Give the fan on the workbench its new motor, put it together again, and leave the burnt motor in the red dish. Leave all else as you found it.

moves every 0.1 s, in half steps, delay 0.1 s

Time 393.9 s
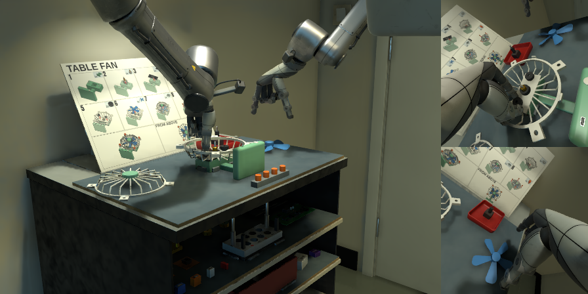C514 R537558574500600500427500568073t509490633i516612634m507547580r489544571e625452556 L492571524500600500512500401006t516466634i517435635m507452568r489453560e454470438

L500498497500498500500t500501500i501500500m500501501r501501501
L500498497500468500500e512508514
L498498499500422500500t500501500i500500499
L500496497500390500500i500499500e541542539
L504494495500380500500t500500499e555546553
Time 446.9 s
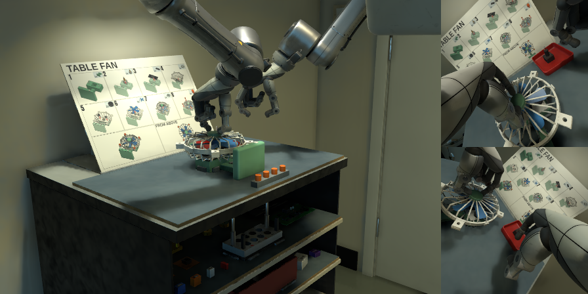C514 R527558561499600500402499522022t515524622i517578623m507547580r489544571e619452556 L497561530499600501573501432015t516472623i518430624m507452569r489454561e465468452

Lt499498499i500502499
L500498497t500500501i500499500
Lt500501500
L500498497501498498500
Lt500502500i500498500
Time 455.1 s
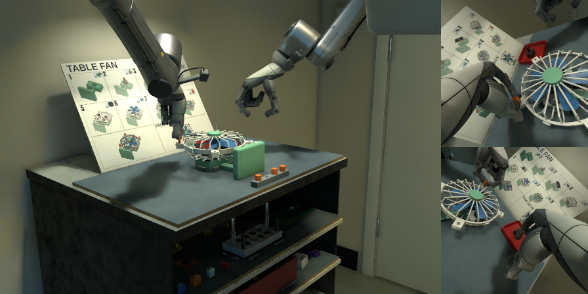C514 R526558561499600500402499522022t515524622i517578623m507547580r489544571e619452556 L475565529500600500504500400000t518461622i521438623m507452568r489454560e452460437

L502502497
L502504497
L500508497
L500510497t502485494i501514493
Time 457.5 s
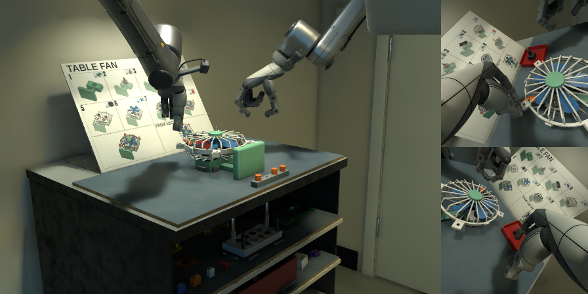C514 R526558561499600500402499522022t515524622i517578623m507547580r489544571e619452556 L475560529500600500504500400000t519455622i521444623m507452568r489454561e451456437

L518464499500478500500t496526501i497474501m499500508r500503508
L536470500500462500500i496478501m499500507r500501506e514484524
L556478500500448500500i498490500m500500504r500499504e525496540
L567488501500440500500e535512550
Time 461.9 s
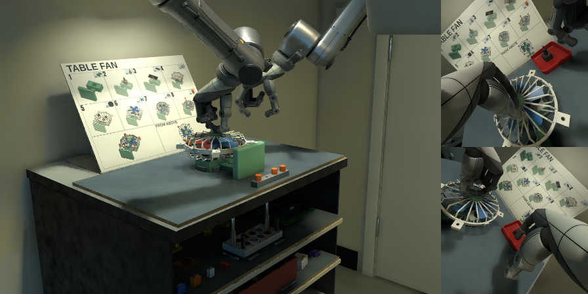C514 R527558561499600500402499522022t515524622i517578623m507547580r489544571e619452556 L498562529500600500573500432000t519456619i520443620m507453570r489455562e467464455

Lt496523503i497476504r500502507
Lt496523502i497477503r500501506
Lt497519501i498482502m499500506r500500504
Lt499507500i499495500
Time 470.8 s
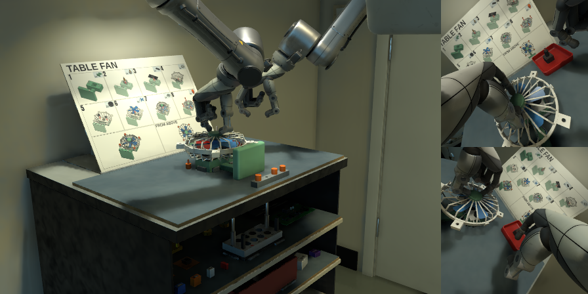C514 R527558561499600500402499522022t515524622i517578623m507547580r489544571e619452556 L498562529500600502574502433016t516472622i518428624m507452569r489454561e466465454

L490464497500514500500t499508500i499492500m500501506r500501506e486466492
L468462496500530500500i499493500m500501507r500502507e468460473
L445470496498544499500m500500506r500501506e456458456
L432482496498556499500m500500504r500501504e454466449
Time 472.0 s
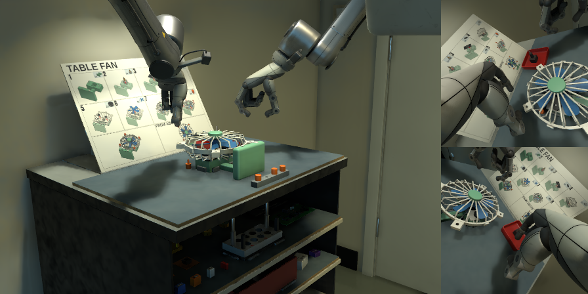C514 R526558561499600500402499522022t515524622i517578623m507547580r489544571e619452556 L476556529500600499504499400029t515481622i517418624m507453580r489456571e452451438

hold
L498500496500498497500t500499500i500501500
L481510488503494480500t501495500i501504500
L460522479506490459500t501492500i501507500
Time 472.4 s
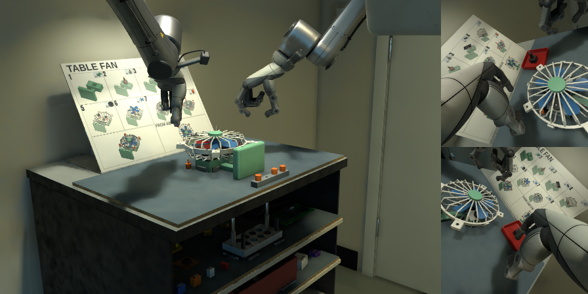C514 R526558561499600500402499522022t515524622i517578623m507547580r489544571e619452556 L475556529501600500504500400029t515481622i517418624m507453580r489456572e452451437

L448538472508486443500t501491500
L452548473509484436500t500496500i500505500
L475554480509484439500i500501500
L497556490508486451500t500498499i500505498m500500499r500500499
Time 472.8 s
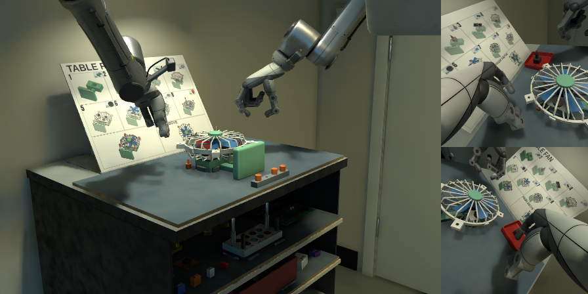C514 R526558561499600500402499522022t515524622i517578623m507547580r489544571e619452556 L468563525537593505513500401017t516472622i517425624m507453580r489456572e447464427

L517556498505490471500t500499500i500502500m500500501
L526550502t500497499i500503499m500500499
L528544504501498498500t500493499i501506498m500500498r500500498
L522538502t500499500i500500501m500500501r500500501
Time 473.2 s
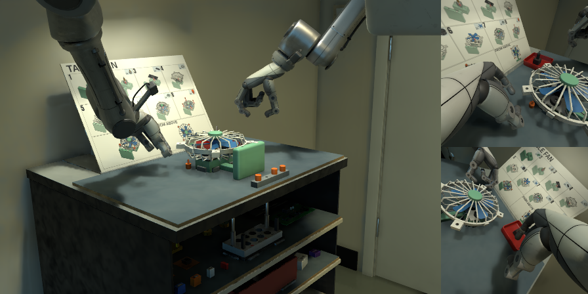C514 R526558561499600500402499522022t515524622i517578623m507547580r489544571e620452556 L470574525558581511520499402014t516471622i518428623m507453580r489456571e450479426

L513522500i500498501m500500501r500500501
Lt499503501
L502498497
hold
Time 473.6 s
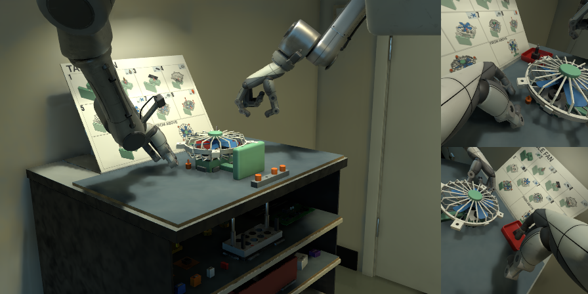C514 R526558561499600500402499522022t515524622i517578623m507547580r489544571e619452556 L473580526558581512520500402013t516470622i518428624m507453580r489456571e452485427

L504498498
L514504501
L525512504
L529514505
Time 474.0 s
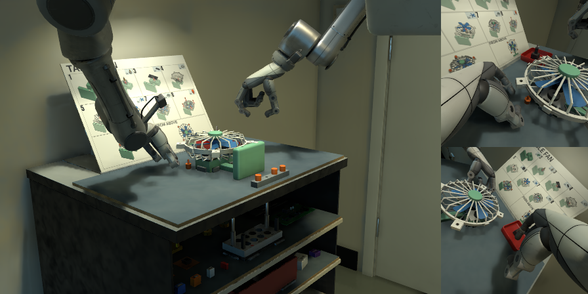C514 R526558561499600500402499522022t515524622i517578623m507547580r489544571e619452556 L474580526558581512520500402013t516470622i518428624m507453580r489456571e452485426

L528512504
L524508501
L520504500
L513500500
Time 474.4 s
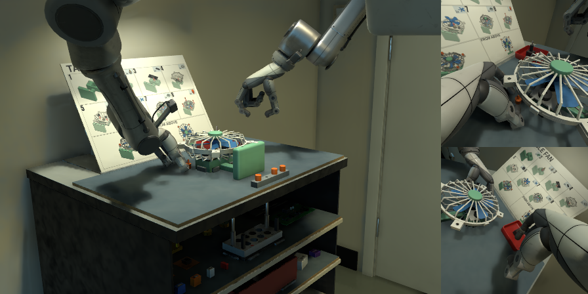C514 R526558561499600500402499522022t515524622i517578623m507547580r489544571e619452556 L480583527558581512520500402013t516470622i518428624m507453580r489456571e454489427

L507500498
Lt500501500
hold
Lt500499500i500501500
Lt501496501i500504501
hold
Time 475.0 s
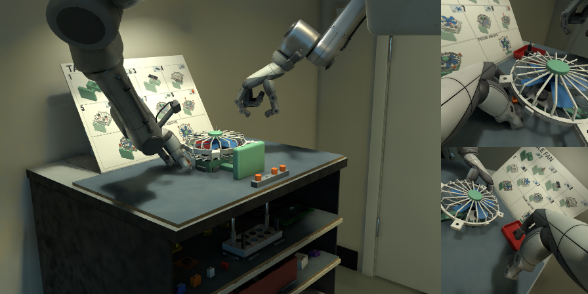C514 R526558561499600500402499522022t515524622i517578623m507547580r489544571e619452556 L481583527557581512520500402013t516470622i518428623m507453580r489456571e454490427

L502500497t500496500i500505500
Lt501495500i501506500
Lt501495500
L502500497t501495500i501505500
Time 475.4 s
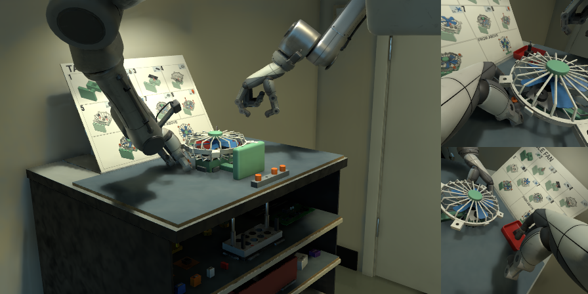C514 R526558561499600500402499522022t515524622i517578623m507547580r489544571e619452556 L481583527557581512520500402006t517465622i518432624m507453580r489456571e454490427

Lt501495500i500506500
Lt500498499i500503498
Lt500495498i500506497m500500497r500500497
Lt500494497i501507496
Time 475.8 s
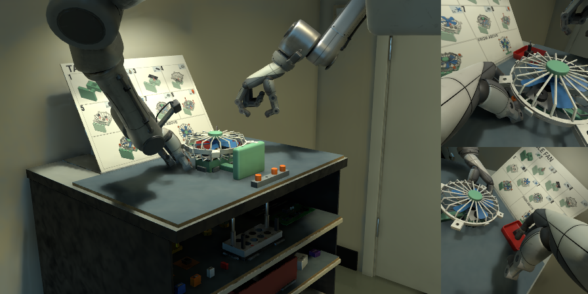C514 R526558561499600500402499522022t515524622i517578623m507547580r489544571e619452556 L481583527557581512520500402001t518462623i519435625m507453580r489456571e454490427

Lt500494498m500500496r500500497
Lt500494498i501505498m500500497r500500497
Lt500497499i500503499m500500497r500500497
Lt500497499m500500497r500500497
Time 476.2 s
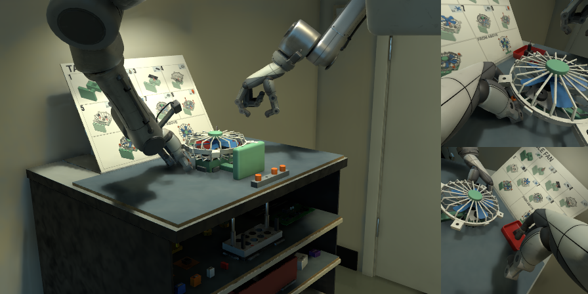C514 R526558561499600500402499522022t515524622i517578623m507547580r489544571e619452556 L482583527558581512520500402001t518461622i519436623m507453575r489456567e454490427

Lt500497499r500499498
Lt500497499
Lt500497499
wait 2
L495494496
L489488494
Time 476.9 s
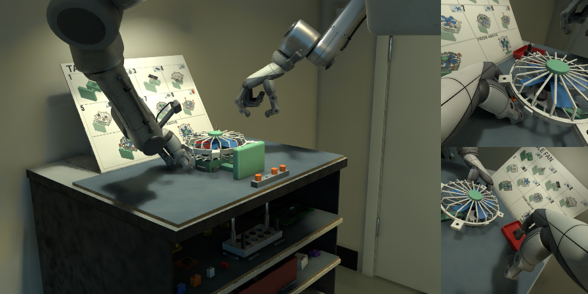C514 R526558561499600500402499522022t515524622i517578623m507547580r489544571e619452556 L481583527558581512520500402001t518462622i519436623m507453573r489455564e454490427

L478486493
L472488491
L467488490
L470488490
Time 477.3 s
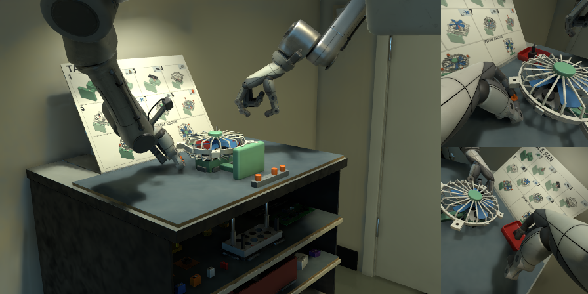C514 R526558561499600500402499522022t515524622i517578623m507547580r489544571e619452556 L476581526558581512520500402001t518462622i519436624m507453573r489455564e453487427

L482492494
L495498496
hold
hold
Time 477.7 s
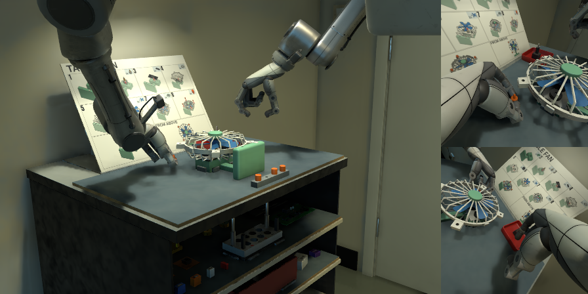C514 R526558561499600500402499522022t515524622i517578623m507547580r489544571e619452556 L473580526558581512520500402001t518462622i519436624m507453573r489455564e452485427

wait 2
L502498497
hold
L502498497
hold
Lt499496499m500500501r500500501
Lt499496499
L494490495500500503500t499497499
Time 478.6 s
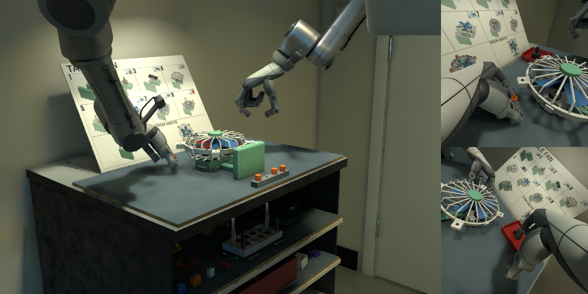C514 R526558561499600500402499522022t515524622i517578623m507547580r489544571e619452556 L473580526558581512520500402001t518462622i519436624m507453573r489455565e452485427

L482478491499500504500t499497499
L474474485497500513500t499496499
L476478476494500528500t499496499
L482486468492500539500t499495499i501504499m500499499r500500499
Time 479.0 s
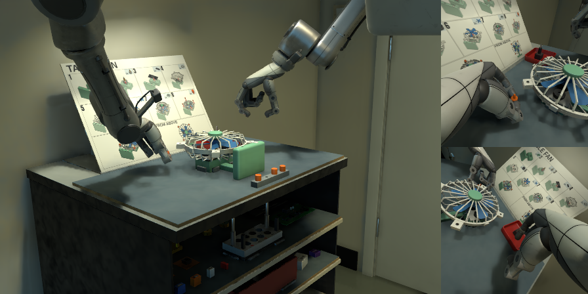C514 R526558561499600500402499522022t515524622i517578623m507547580r489544571e619452556 L468577524551585511520500402001t518462622i519436624m507453573r489455565e450481425

L487490465490502545500t499495498m500499498r500499498
L491494463488502551500t499494498i501505498m500499497e490480487
L491494465488500559500t499494498i501506497m500500497r500499498e495476504
L491498465488500561500t499493498i501507497m500500497r500499498
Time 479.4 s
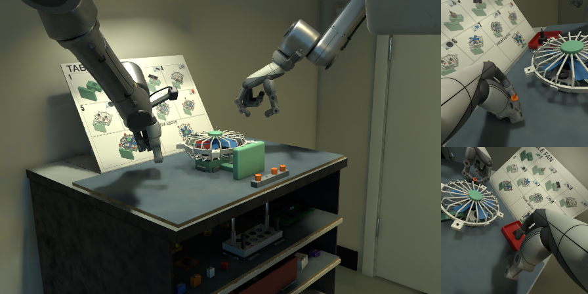C514 R526558561499600500402499522022t515524622i517578623m507547580r489544571e619452556 L464576516518598504520500402001t518461622i519436624m507452571r489454563e445477418

L494500465485502562500t499493498r499499498
L494500465484502563500t499493498m500499499
L493502464487500563500t499493497m500499499r500500499
L493504464486500560500t499493497e525504552
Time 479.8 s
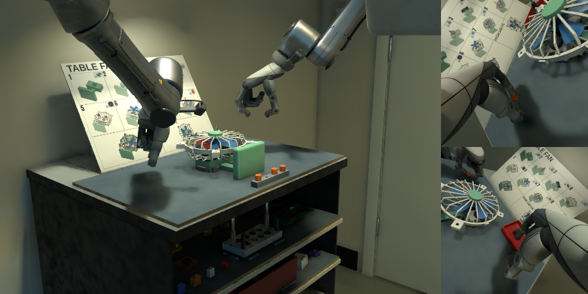C514 R526558561499600500402499522022t515524622i517578623m507547580r489544571e619452556 L460576509472596495520501402001t518461622i519436624m507452568r489453561e446473422

L491506463485500559500t499494497e532512557
L490506464486500555500t499494498e532520550
L488512466488500549500t499494498e531528539
L490518470491500538500t499493498
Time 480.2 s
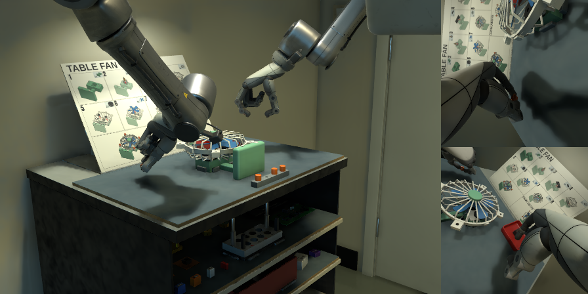C514 R526558561499600500402499522022t515524622i517578623m507547580r489544571e619452556 L456576501437577488520500402001t518461622i519436624m507451568r489454561e451475430

L493528480494500528500t499493498
L497530488496500515500t499493498e519546502
L499524494498500506500t499496499i501504498e510542490
L498514496t499496499m500500501e505528491
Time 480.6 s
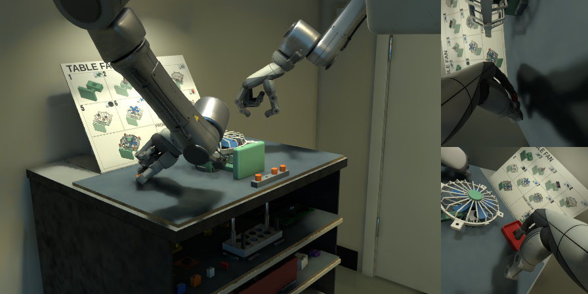C514 R526558561499600500402499522022t515524622i517578623m507547580r489544571e619452556 L454581497425565485520500402001t518461622i519436624m507451568r489454561e456483433

L500506497t498497499i500503499m500501503r500501502
Lt499497499m500501504r500501503
Lt499497499r500501503
Lt499497499m500500502
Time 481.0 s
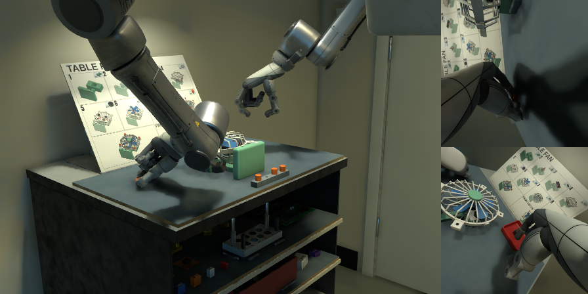C514 R527558561499600500402499522022t515524622i517578623m507547580r489544571e619452556 L454582497425564485520500402002t518462622i518436624m507452571r489455563e456487432

Lt499497499
Lt499497499r500500501
Lt499497499m500500501
L498498499t499497499
Lt499497499
Lt499497499
Lt499497499
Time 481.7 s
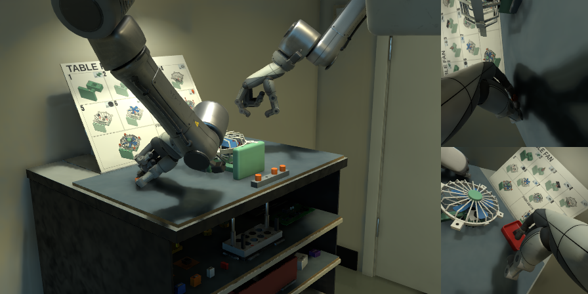C514 R526558561499600500402499522022t515524622i517578623m507547580r489544571e619452556 L454582498425564485520500402003t518463622i518435624m507452573r489455565e456486432

Lt499497499
Lt499499499i500501499
Lt500501500i500499500
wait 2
Lt500501500i500499500
Lt500502500i500498500
L500498497503500487500t499506500i499495500m500500501r500500501
L497494498507500468500t499508500i499493500m500501504r500501503
